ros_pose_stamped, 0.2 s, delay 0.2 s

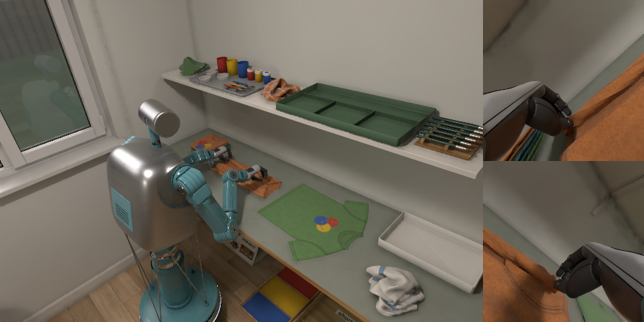R 565 -175 855, 56 -12 -82, 80 -18 57, 7, tips 15 37 124, 21 58 125, 4 59 125. L 620 151 833, 57 -2 -82, -82 3 -57, 4, tips 15 -38 124, 22 -57 125, 3 -58 125. Base. Camera -482 -1197 1875, 57 64 -52, 71 -70 -9
right_pose: {position: {x: 0.5649, y: -0.1749, z: 0.8555}, orientation: {x: 0.743, y: 0.599, z: 0.186, w: 0.232}}
right_gripper: {position: 0.0070}
right_thumb: {thumb_x: 0.0146, thumb_y: 0.0368, thumb_z: 0.1236}
right_index: {index_x: 0.0209, index_y: 0.0584, index_z: 0.1249}
right_middle: {middle_x: 0.0044, middle_y: 0.0594, middle_z: 0.1248}
left_pose: {position: {x: 0.6204, y: 0.1513, z: 0.8335}, orientation: {x: -0.663, y: 0.686, z: -0.214, w: 0.209}}
left_gripper: {position: 0.0044}
left_thumb: {thumb_x: 0.0152, thumb_y: -0.0381, thumb_z: 0.1238}
left_index: {index_x: 0.0219, index_y: -0.0574, index_z: 0.1249}
left_middle: {middle_x: 0.0033, middle_y: -0.0575, middle_z: 0.1246}
base: {forward: 0.0000, left: 0.0000, turn_left: 0.000}

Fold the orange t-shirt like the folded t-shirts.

right_pose: {position: {x: 0.5496, y: -0.1762, z: 0.8758}, orientation: {x: 0.742, y: 0.623, z: 0.155, w: 0.192}}
right_gripper: {position: 0.0259}
right_thumb: {thumb_x: 0.0148, thumb_y: 0.0249, thumb_z: 0.1247}
right_index: {index_x: 0.0216, index_y: 0.0686, index_z: 0.1256}
right_middle: {middle_x: 0.0043, middle_y: 0.0688, middle_z: 0.1254}
left_pose: {position: {x: 0.6125, y: 0.1519, z: 0.8571}, orientation: {x: -0.674, y: 0.695, z: -0.181, w: 0.171}}
left_gripper: {position: 0.0246}
left_thumb: {thumb_x: 0.0149, thumb_y: -0.0251, thumb_z: 0.1245}
left_index: {index_x: 0.0206, index_y: -0.0679, index_z: 0.1253}
left_middle: {middle_x: 0.0042, middle_y: -0.0679, middle_z: 0.1256}
base: {forward: -0.0002, left: 0.0000, turn_left: 0.000}
